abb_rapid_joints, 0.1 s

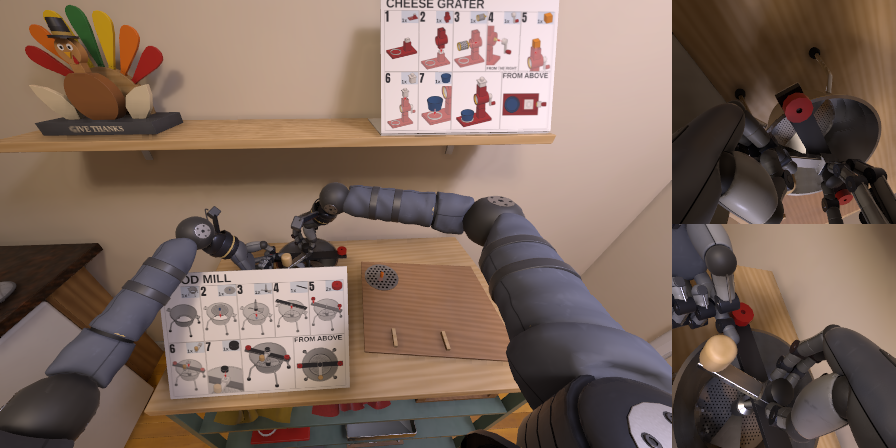R joints 88 41 -91 91 71 -54 30, 634 -147 195, -1 0 -100, 90 43 -1, 20, tips 14 29 124, 24 63 125, 6 64 125, -10 41 57, -22 41 52. L joints 61 12 -49 69 79 -78 125, 619 -69 199, -5 -97 -22, -11 -22 97, 0, tips 21 -44 81, 17 -48 125, 6 -43 75, -10 -40 66, -22 -39 60. Torso joints 795. Base. Camera 131 -34 642, 75 -31 -58, -39 -92 0
T_ROB_R: MoveAbsJ [87.9,41.4,-91.2,90.8,71.3,-54.3,29.7], vmax, fine, tool0;
T_ROB_R: g_MoveTo 20.0;
T_ROB_R: Set_thumb [14.2,28.6,124.1];
T_ROB_R: Set_index [23.6,63.4,124.8];
T_ROB_R: Set_middle [6.0,63.8,124.9];
T_ROB_R: Set_ring [-9.7,41.1,57.2];
T_ROB_R: Set_little [-21.6,40.9,51.8];
T_ROB_L: MoveAbsJ [60.7,12.2,-49.2,68.7,78.7,-78.5,124.7], vmax, fine, tool0;
T_ROB_L: g_MoveTo 0.0;
T_ROB_L: Set_thumb [21.5,-43.7,80.7];
T_ROB_L: Set_index [17.2,-47.9,124.6];
T_ROB_L: Set_middle [5.9,-43.4,74.7];
T_ROB_L: Set_ring [-10.0,-40.4,65.9];
T_ROB_L: Set_little [-22.1,-38.6,59.8];
Set_torso [794.8];
Set_base [0.0,0.0,0.0];

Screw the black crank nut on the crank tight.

T_ROB_R: MoveAbsJ [88.4,38.0,-92.1,94.0,57.1,-66.4,61.0], vmax, fine, tool0;
T_ROB_R: g_MoveTo 5.2;
T_ROB_R: Set_thumb [16.1,43.8,120.0];
T_ROB_R: Set_index [22.6,57.4,122.9];
T_ROB_R: Set_middle [5.7,56.4,122.0];
T_ROB_R: Set_ring [-10.6,41.8,56.8];
T_ROB_R: Set_little [-21.3,41.0,51.8];
T_ROB_L: Set_thumb [21.4,-43.8,80.7];
T_ROB_L: Set_index [16.5,-48.0,124.6];
T_ROB_L: Set_middle [6.0,-43.8,75.5];
T_ROB_L: Set_ring [-9.8,-40.4,66.6];
T_ROB_L: Set_little [-22.0,-38.6,59.7];
Set_base [-0.1,0.0,0.0];
